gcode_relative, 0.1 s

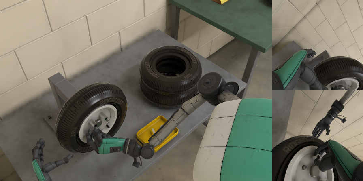R 595 -12 257, 99 -16 1, 16 97 17, 7, tips 12 36 122, 25 58 125, 6 58 125, -10 43 56, -22 42 51. L 646 126 275, 19 -98 -1, -98 -19 1, 96, tips 15 21 118, 21 -115 119, 4 -115 120, -13 -116 117, -28 -113 96. Base. Camera 25 358 1208, 45 -50 -74, -77 -64 -4

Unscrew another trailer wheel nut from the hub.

T1 G91 G1 X0.0 Y0.0 Z0.0 A-0.6 B0.4 C0.0 S0.0
T1 M100 (thumb) -0.5 -10.0 5.1
T1 M100 (index) 2.0 7.0 3.0
T1 M100 (middle) 0.0 7.0 3.0
T1 M100 (ring) 0.1 -2.3 2.1
T1 M100 (little) 0.6 -2.0 2.1
